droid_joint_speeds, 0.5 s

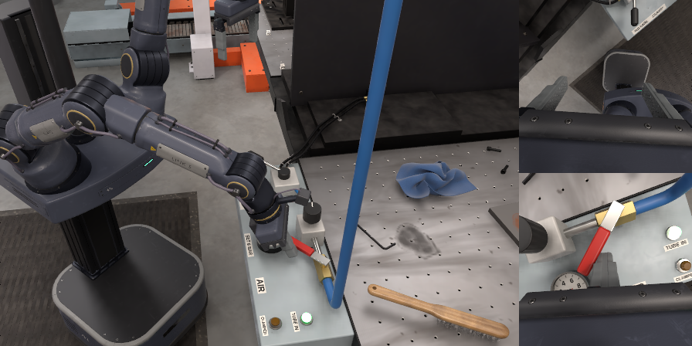R joints -18 64 -9 49 -6 47 -15, 717 -21 958, 38 21 -90, 51 -86 1, 0. L joints -13 1 1 86 -20 98 13, 370 246 1222, 0 0 -100, 0 -100 0, 110. Torso joints 530. Camera 1048 -583 1746, -45 60 -66, 80 60 0

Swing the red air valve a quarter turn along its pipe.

[-0.07, 0.24, -0.01, -0.42, 0.00, 0.19, 0.09, 1.00, 0.00, 0.00, 0.00, 0.00, 0.00, 0.00, 0.00, 0.00, 0.000]
